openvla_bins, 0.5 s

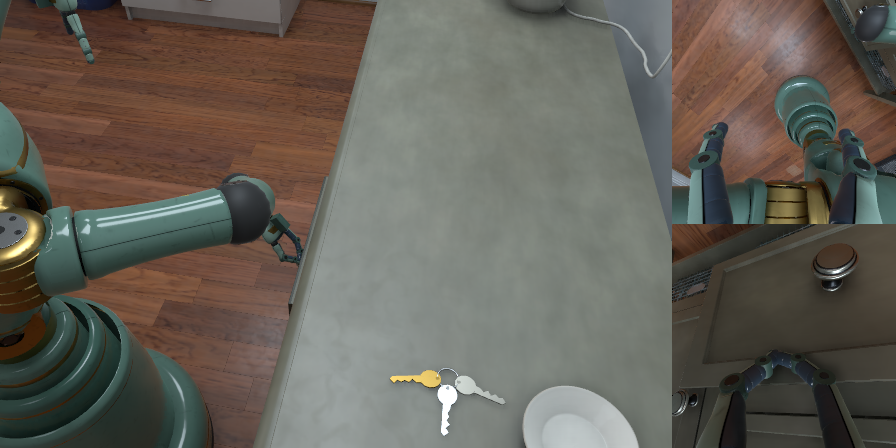R -69 64 1055, 62 71 34, 43 -67 61, 0, tips 0 -7 97, 0 -2 94. L -398 -280 862, -2 66 75, 57 62 -54, 83, tips 0 50 96, 0 -49 97. Camera 978, 2 -66 -75

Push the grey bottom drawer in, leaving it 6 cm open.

135 130 128 128 129 127 1 128 128 128 128 128 128 128 128 128 128 128 128 255 128 128 128 128 128 128
